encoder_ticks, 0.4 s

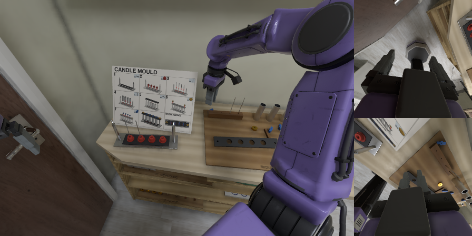R joints 163 20 -19 94 7 -76 -16, 468 -461 1040, 0 1 -100, 32 -95 -1, 23. L joints 158 14 23 90 5 -90 49, 511 186 1106, 0 0 -100, 0 -100 0, 94. Torso joints 705. Base. Head -34 43. Camera 118 -46 1426, 60 -41 -69, -56 -83 0
3907,2280,1831,3115,2131,1186,1866,23,3843,2206,2309,3067,2106,1027,2610,94,705,0,0,2048,1660,2541

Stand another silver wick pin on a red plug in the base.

3845,2376,1739,2929,2158,1106,1881,28,3843,2206,2309,3066,2106,1027,2610,94,705,0,0,2048,1660,2541
